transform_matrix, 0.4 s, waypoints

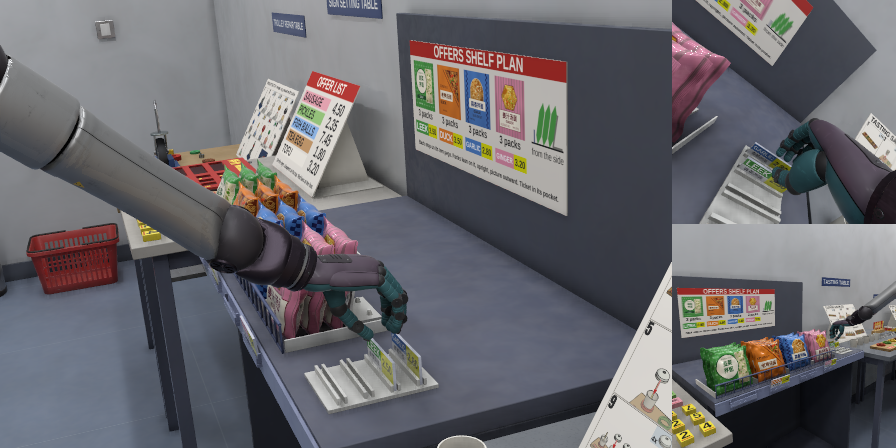R 668 -202 79, 34 0 -94, 94 0 34, 16, tips 15 31 124, 21 62 126, 4 62 125, -13 63 122, -28 64 109. Base. Camera 344 -1134 527, 28 91 -30, 95 -31 -8
matrix: 0.002 0.940 0.342 0.668 1.000 -0.001 -0.003 -0.202 -0.003 0.342 -0.940 0.079; gripper: 0.016; thumb: 0.015 0.031 0.124; index: 0.021 0.062 0.126; middle: 0.004 0.062 0.125; ring: -0.013 0.063 0.122; little: -0.028 0.064 0.109
base: 0.000 0.000 0.000

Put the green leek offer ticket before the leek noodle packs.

matrix: 0.002 0.937 0.349 0.671 1.000 -0.002 0.001 -0.203 0.002 0.349 -0.937 0.041; gripper: 0.015; middle: 0.004 0.063 0.126; little: -0.027 0.064 0.109
